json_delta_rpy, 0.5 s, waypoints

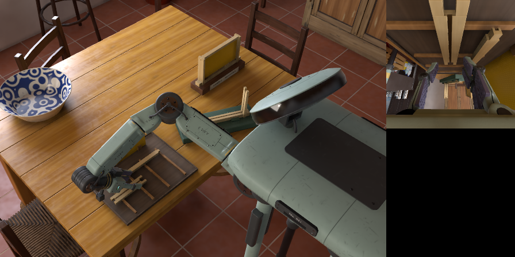R 610 220 57, -2 -71 -71, 100 -2 0, 54. Camera -221 766 1406, 47 -49 -74, -72 -70 1

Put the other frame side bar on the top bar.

{"arm": {"position": {"x": 0.2, "y": 0.2, "z": -16.5}, "rotation": {"roll": 0.1, "pitch": -0.1, "yaw": 0.0}}}
